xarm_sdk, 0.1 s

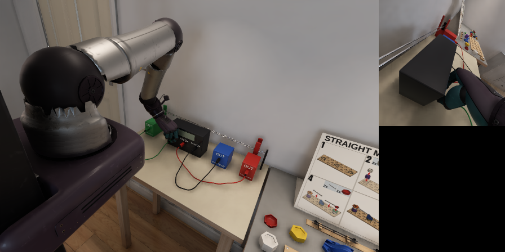R 569 69 54, 13 -2 -99, -12 -99 0, 7, tips 14 36 124, 23 57 126, 7 57 125, -10 43 56, -22 42 51. Base. Camera -133 -303 582, 81 32 -49, 42 -90 10
arm.set_servo_cartesian([568.5, 68.6, 53.8, 179.8, -7.3, -6.9])
arm.set_gripper_position(60)
arm.move_thumb(13.8, 35.6, 124.3)
arm.move_index(22.8, 57.3, 125.7)
arm.move_middle(6.8, 57.4, 124.6)
arm.move_ring(-10.3, 42.9, 55.9)
arm.move_little(-22.0, 41.8, 50.7)
base.move(0.0, 0.0, 0.0)

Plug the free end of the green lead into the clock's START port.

arm.set_servo_cartesian([566.2, 68.4, 54.0, 179.8, -7.5, -6.8])
arm.set_gripper_position(0)
arm.move_thumb(17.6, 59.2, 115.0)
arm.move_index(21.4, 45.0, 120.8)
arm.move_middle(5.5, 45.4, 118.7)
arm.move_ring(-10.6, 42.4, 55.6)
arm.move_little(-21.4, 41.3, 51.0)
base.move(0.2, 0.0, 0.0)
